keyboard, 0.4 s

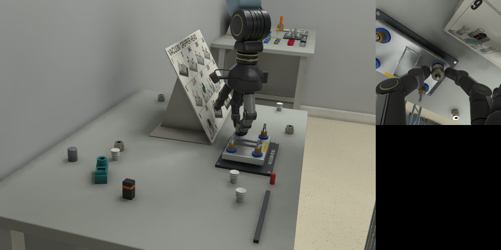R 170 421 1140, 0 100 0, -24 0 97, 26, tips 0 -27 175, 30 123 158, 0 22 178, -30 122 159. Base. Camera 488, 2 35 93, 100 -5 0

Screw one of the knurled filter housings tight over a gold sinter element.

> d1 s1 e23 x20 thumb 0 15 -5 index 0 -7 6 middle 0 -20 -9 ring 0 -6 5
